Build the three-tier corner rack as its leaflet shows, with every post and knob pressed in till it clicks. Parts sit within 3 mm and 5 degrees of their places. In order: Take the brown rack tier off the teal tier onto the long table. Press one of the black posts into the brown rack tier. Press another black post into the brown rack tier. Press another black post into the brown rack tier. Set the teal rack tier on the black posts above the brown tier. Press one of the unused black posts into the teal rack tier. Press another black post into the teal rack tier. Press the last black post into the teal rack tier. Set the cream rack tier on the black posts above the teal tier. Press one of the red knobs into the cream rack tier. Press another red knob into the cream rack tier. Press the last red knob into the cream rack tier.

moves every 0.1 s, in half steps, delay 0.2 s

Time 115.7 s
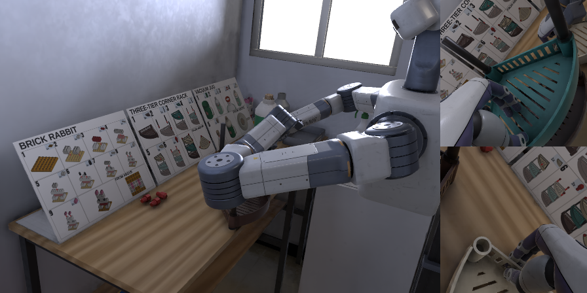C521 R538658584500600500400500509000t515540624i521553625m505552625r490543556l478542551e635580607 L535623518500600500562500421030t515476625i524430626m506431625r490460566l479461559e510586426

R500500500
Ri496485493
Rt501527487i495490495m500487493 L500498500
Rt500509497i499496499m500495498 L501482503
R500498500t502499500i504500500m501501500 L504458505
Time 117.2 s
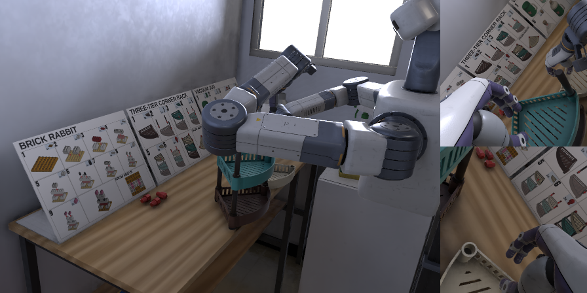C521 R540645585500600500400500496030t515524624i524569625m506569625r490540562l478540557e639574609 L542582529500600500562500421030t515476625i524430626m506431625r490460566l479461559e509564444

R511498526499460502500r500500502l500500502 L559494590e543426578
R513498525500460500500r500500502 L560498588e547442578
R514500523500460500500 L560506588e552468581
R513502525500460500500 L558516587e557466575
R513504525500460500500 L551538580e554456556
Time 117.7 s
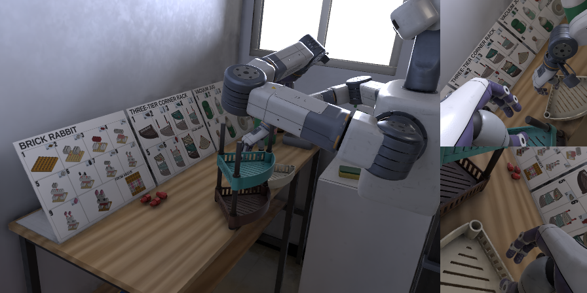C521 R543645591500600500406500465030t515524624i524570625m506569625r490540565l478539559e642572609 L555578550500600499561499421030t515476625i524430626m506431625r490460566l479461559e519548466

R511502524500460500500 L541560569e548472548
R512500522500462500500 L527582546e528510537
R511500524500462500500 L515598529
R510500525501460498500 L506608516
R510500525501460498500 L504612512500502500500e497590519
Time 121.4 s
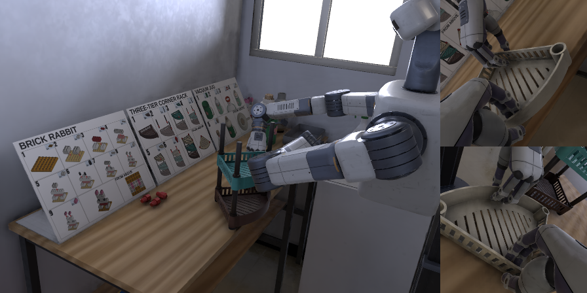C521 R553657610501600500486500401012t515533624i524562626m506559625r490540566l478539560e622585603 L571658574500600500560500420008t515465625i524442626m506441625r490460566l479461559e542605482

Rt500505500i500494500m500495500 Lt500499499i499500499m500505500
Rt500505500i500494500m500499500 Lt501491497i498507498m500503498r500500499
Rt500503500i500495499 Lt502477491i497515495m499509494r500500497l500500498
Rt501513495i498493497m499493496r500500499l500500499 Lt504466483i495520492m499515491
Rt503525488i496487494m499486493r500500497l501500497 Lt505463480i495521490m499516490r500500497l501500497
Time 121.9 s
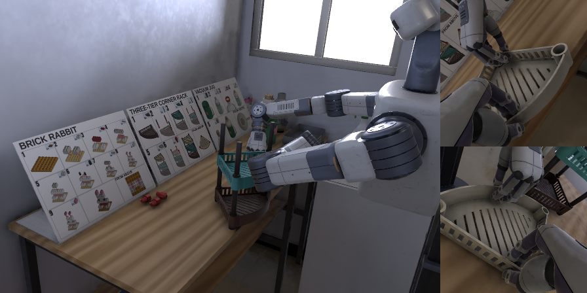C521 R553657610501600500486500401001t515538625i524554626m507555626r490540566l478539560e622585603 L571658574500600500560500420001t515461625i524446626m506445626r490460566l479461559e542605482

Rt504535481i495482491m498482490 Lr500500497
Rt504533481r500500497l501500497 L500500500500502500500m497515491r500500497l501499498
Rt504534481i496482491r500500497 Lr500500497l500500498
Rt504534482m497483490l500500498
Rr500500497l500500498 Lr500499497l500500498
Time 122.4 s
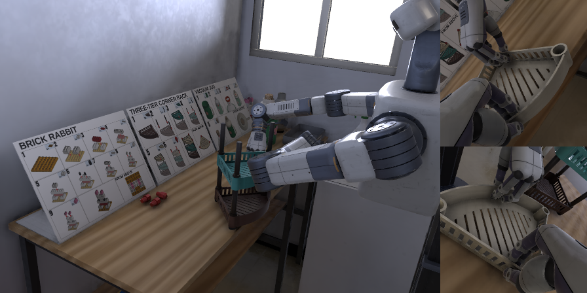C521 R553657610501600500486500401000t516540624i523553625m507553625r490540562l479539556e622585603 L571658574500600501560500420000t514460624i523446626m505446625r490460561l479460555e542605482

L503498499
R500494500r500501497l500501498 L502494501t505464481r500499498l500499498
R500488500 L502488501
R500478500 L500478500
R500470500r500501498l500501498e508482505 L500470500r500499499l500499499
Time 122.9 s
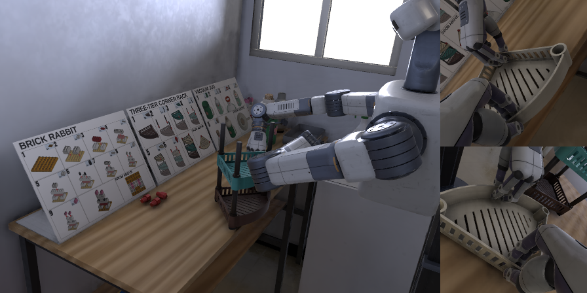C521 R553657610501600500486500401000t515540624i523553625m506553625r490540559l479540554e622585603 L571658574500600501560500420000t514460624i523446626m505446625r490459558l478460553e542605482

R500468500e508480505 L498466499
R500472500e507484504 L500470500
R500484500r499502499e506492502 L500482500r500499499
Re502494501
hold
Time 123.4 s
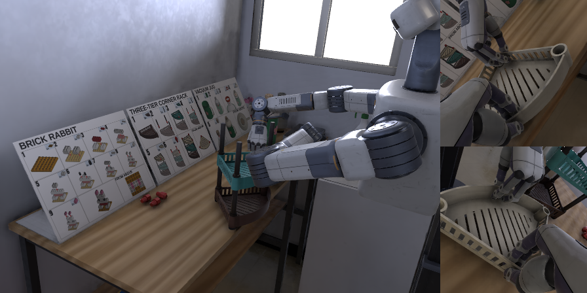C521 R553650610501600500486500401000t515540624i523553625m506552625r490542556l478541551e623581605 L571651574500600501560501420000t514460624i523446626m505446625r490458557l478458551e541602483

hold
R500498500
R500492500e502492501 L501492498e500492500
R500480500e502480501 L501480498e500478500
R500466500502500501500e502466501 L500466500e500464500
R500452500e503456502 L500454500e500456500
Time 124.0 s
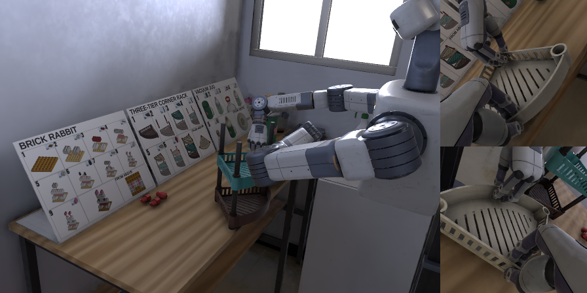C521 R553649610501600500486500401000t515540624i523553625m506552625r490543556l478541551e624580605 L571649574500600501560500420000t514460624i523446626m505446625r490458556l478458551e541601483

R500446500e503452502 L501446498e499454502
R500452500e502456501 L501450498e499456502
R500458500e500458500 L500458500e500458500
R500456500e500458500 L500458500e500458500
R500458500e500458500 L500460500e500458500
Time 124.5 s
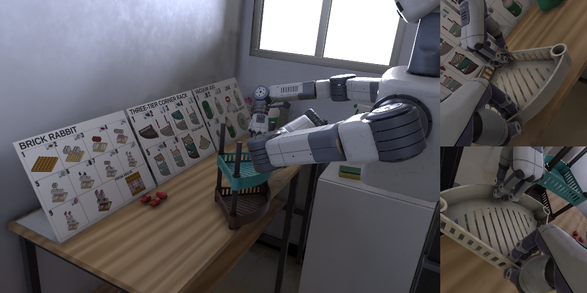C521 R553637610501600501486501401000t515540624i523553625m506553625r490543556l478541551e624569605 L571637574500600501560501420000t514459624i523446626m505446625r490458556l478458551e540591483

R500458500e500458500 L501458498e500458500
R498460499e498458499 L501460498e500458500
R498460499e498460499 L500460500e500458500
R500458500e500458500 L500458500t504465481r499499500e500458500
R500458500e500458500 L500458500e500458500
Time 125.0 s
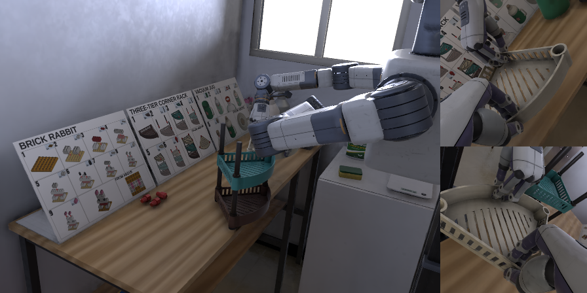C521 R553626610501600500486501401000t515540624i523553625m506553625r490543556l478541551e624558605 L571626574500600501560501420000t514460624i523446626m505446625r490458556l478458551e540580483

R500466500e498460499 L500466500e501462498
R500480500e497472498 L500480500e503472499
hold
hold
L500498500
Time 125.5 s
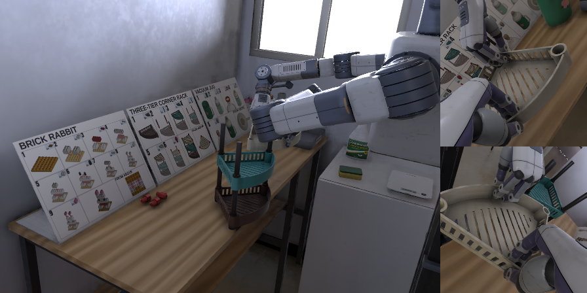C521 R553617610500600501486501401000t515540624i523553625m506552625r490543556l478541551e624548605 L571618574500600501560501420000t514460624i523446626m505446625r490457556l478458551e541570483

hold
hold
R491478496500498500500 L495478497500498500500
R477454492500496500500 L486456496500494500500
R463430488500492500500 L475432494500492500500
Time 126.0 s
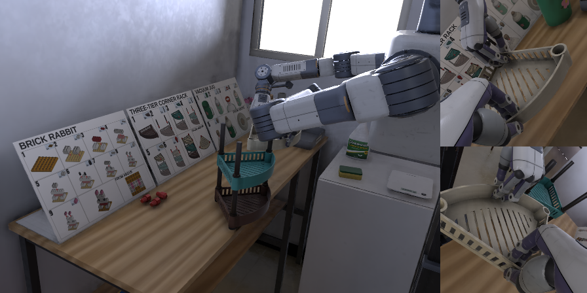C521 R553617610501600500486501401000t515540624i523553625m506552625r490543556l478541551e624548605 L571618574500600501560501420000t514460624i523446626m505446625r490457556l478458551e541570483

R456412483500488500500 L468416491500490500500e471442505
R451402480500488500500 L464404489500488500500e463420505
R449402476500488500500 L465402484499488502500e463402505
R449410465500486500500 L467408474497486501500e461396494
R447416449502484501500 L467416459498486499500e460398481
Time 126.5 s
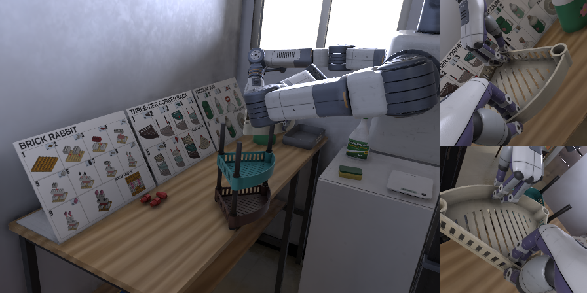C521 R543599607500600500494500400000t515540624i523553625m506552625r490543556l478541551e616541603 L564599573500600501566501425000t514460624i523446626m505446625r490457556l478458551e535558483

R448434426502484501500 L469434437498484499500e456418462
R452454405500484500500e460476477 L473454421500484500500e458434454
R460478393500486500500e466488478 L479476408497484501500e458454444
R466490390500486500500e470494480 L482490403497486501500e462472440
R472500389500486500500e469502478 L487500401497486501500e464492441
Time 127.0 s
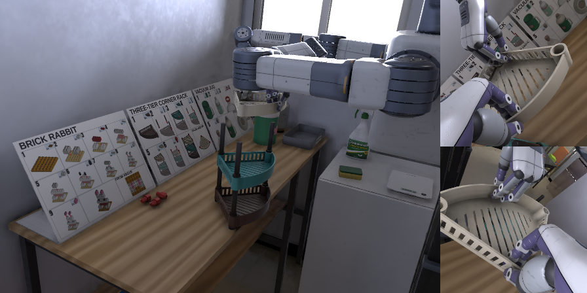C521 R530580591500600500508500400000t515540624i523553625m506553625r490543556l478541551e603533597 L556580560499600501576501435000t514459624i523446626m505446625r489457556l478458551e524535476

R471502386500486500500e464502474 L487500401498486499500e469500437
R471504386499486502500t503533482i497483492m498483491e456502469 L486500403498486499500t503465481e468500434
R472504389499486502500e455500466 L485500405497488501500e475472439
R475504406499490502500i498482491 L488502419497490501500e481466448
R482506429500492500500i501480490m498482490 L492504438498492499500e486468455
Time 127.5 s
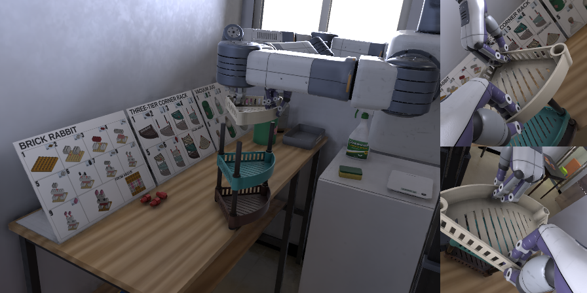C521 R522579562500600501521501402000t515541624i521553625m507553625r490543556l478541551e594532590 L552579534499600501584501446000t514459624i523446626m505446625r489457556l478458551e514532460

R490518460i499481491 L497516465498494499500e493474474
R495526485i497484493 L500524486e500490496
R498522499 L501518498e502504504
R499510502499500502500 Le502504504
Ri494486494m499484491 L502502501
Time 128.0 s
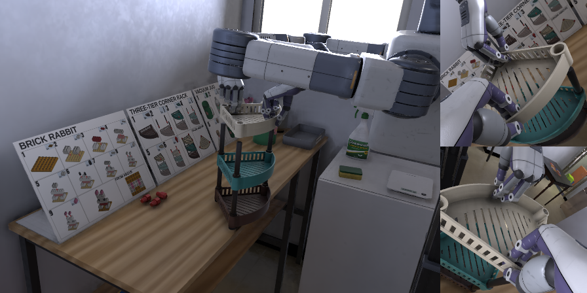C521 R518581545500600501527501404000t516540624i525552625m505552625r490543556l478541551e587533584 L549582520499600501587501451000t514459624i523446626m505446625r489457556l478458551e511525451

hold
L502500501499500502500
R502506501496498502500t500534482i493485493m497483490 L503506502496498502500
R502514501494496506500 L505512503494498506500
R502518501 L505516503495498504500
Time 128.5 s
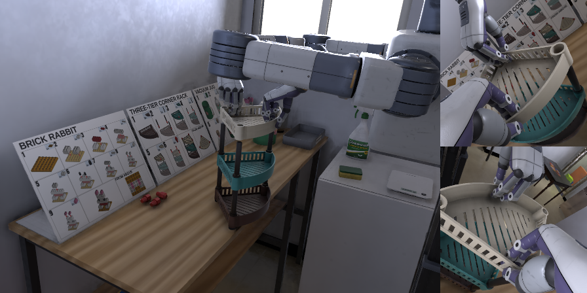C521 R518583545499600501527501404000t517540624i527552626m508552626r490543556l478541551e587534584 L549583520499600500587501451000t514459624i523446626m505446625r489457556l478458551e511526451

R502516501497498501500 L503516502
R500516500i495484492 L501516498
R499516497500500500500 L499516497
hold
hold
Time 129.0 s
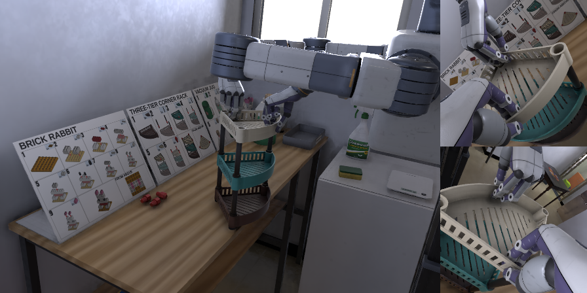C521 R518587545497600497529498404000t516540624i525553626m506552626r490543556l478541551e588537585 L550587520497600497588502453000t514459624i523446626m505446625r489457556l478458551e512528454

R500502500 L500500500
hold
R500500500
R500504500 L500506500
R500510500 L500512500
R500514500503500499500 L500516500
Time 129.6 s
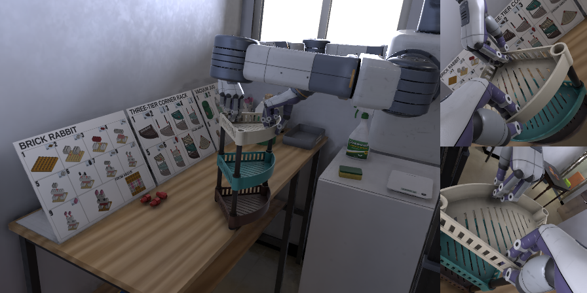C521 R518588545497600497529498404000t516540624i527552625m506552625r490543556l478541551e588537585 L550588520497600497588502453000t514459624i523446626m505446625r489457556l478458551e512529454

R500514500 L501514498
L501508498
hold
hold
R500502500
